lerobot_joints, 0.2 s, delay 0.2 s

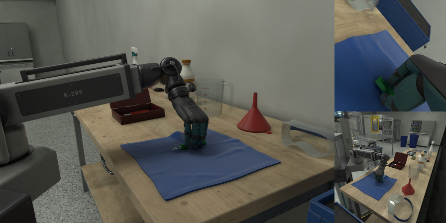R joints 51 96 6 -37 -88 71, 286 -469 18, -7 4 -100, -57 -82 1, 12, tips 16 34 122, 20 63 123, 3 60 123, -13 57 119, -28 57 108. Torso joints 569. Camera -396 -612 311, 91 30 -27, 30 -95 -4
{"j1.pos": 51.2, "j2.pos": 95.8, "j3.pos": 6.3, "j4.pos": -37.2, "j5.pos": -88.4, "j6.pos": 70.8, "grip.pos": 13, "thumb_x.pos": 16.2, "thumb_y.pos": 33.8, "thumb_z.pos": 121.9, "index_x.pos": 20.3, "index_y.pos": 62.5, "index_z.pos": 122.7, "middle_x.pos": 3.4, "middle_y.pos": 59.7, "middle_z.pos": 123.1, "ring_x.pos": -13.1, "ring_y.pos": 56.8, "ring_z.pos": 119.3, "little_x.pos": -27.8, "little_y.pos": 56.9, "little_z.pos": 107.5, "t1.pos": 568.8}

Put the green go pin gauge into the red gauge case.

{"j1.pos": 51.2, "j2.pos": 96.0, "j3.pos": 6.8, "j4.pos": -37.2, "j5.pos": -88.5, "j6.pos": 70.7, "grip.pos": 1, "thumb_x.pos": 18.2, "thumb_y.pos": 58.1, "thumb_z.pos": 110.6, "index_x.pos": 20.0, "index_y.pos": 48.4, "index_z.pos": 118.7, "middle_x.pos": 4.6, "middle_y.pos": 51.8, "middle_z.pos": 120.0, "ring_x.pos": -12.6, "ring_y.pos": 54.0, "ring_z.pos": 118.1, "little_x.pos": -28.0, "little_y.pos": 57.1, "little_z.pos": 107.9, "t1.pos": 568.8}
